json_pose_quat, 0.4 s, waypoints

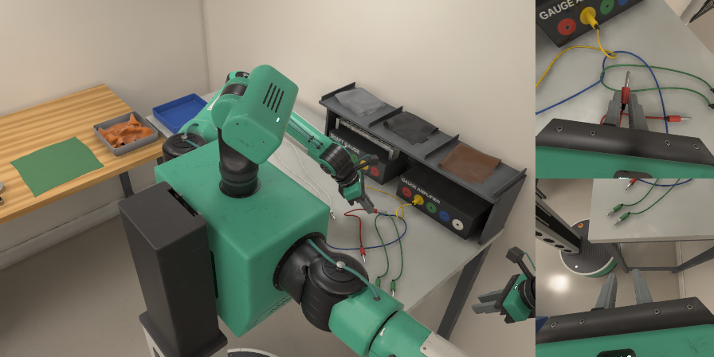R 443 -392 984, -10 59 -80, 99 15 -1, 26. L 554 31 917, 38 -44 -81, -74 -67 1, 13. Base. Camera -343 -571 1891, 49 59 -64, 77 -64 0
{"right": {"position": [0.443, -0.392, 0.984], "rotation": [0.242, -0.621, -0.719, -0.200], "gripper": 0.026}, "left": {"position": [0.554, 0.031, 0.917], "rotation": [0.130, 0.872, -0.382, 0.278], "gripper": 0.013}, "base": [0.000, 0.000, 0.000]}

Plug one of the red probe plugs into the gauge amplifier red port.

{"left": {"position": [0.603, 0.030, 0.909], "rotation": [0.059, 0.937, -0.163, 0.302], "gripper": 0.000}}
